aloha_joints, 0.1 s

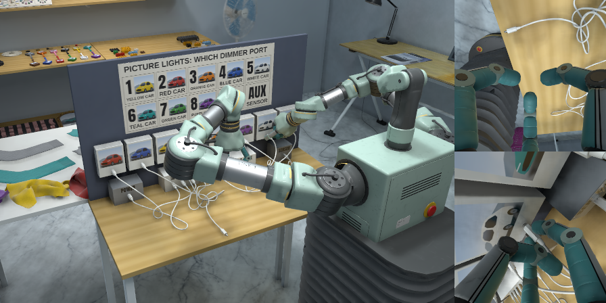R joints 108 21 -119 99 -147 66 87, 667 -71 133, 73 8 -68, -68 16 -72, 25, tips 0 28 101, 9 6 147, -19 11 151. L joints 114 58 -94 119 -114 122 34, 402 287 199, -1 1 -100, 97 26 0, 28, tips 0 22 132, 19 -11 132, -18 -11 132. Torso joints 279. Base. Camera -650 927 924, 76 -46 -47, -51 -86 0
[1.984, 1.013, -1.645, 2.068, -1.982, 2.128, 0.600, 0.19, 0.000, 0.022, 0.132, 0.019, -0.011, 0.132, -0.018, -0.011, 0.132, 1.887, 0.370, -2.070, 1.732, -2.567, 1.149, 1.526, 0.17, 0.000, 0.028, 0.101, 0.009, 0.006, 0.147, -0.019, 0.011, 0.151, 0.279, 0.000, 0.000, 0.000]

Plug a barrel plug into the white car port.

[1.985, 1.014, -1.644, 2.070, -1.981, 2.128, 0.600, 0.20, 0.000, 0.022, 0.132, 0.019, -0.011, 0.132, -0.019, -0.011, 0.133, 1.888, 0.369, -2.070, 1.734, -2.569, 1.151, 1.528, 0.21, 0.000, 0.027, 0.100, 0.014, 0.009, 0.147, -0.023, 0.014, 0.150, 0.279, 0.000, 0.000, 0.000]
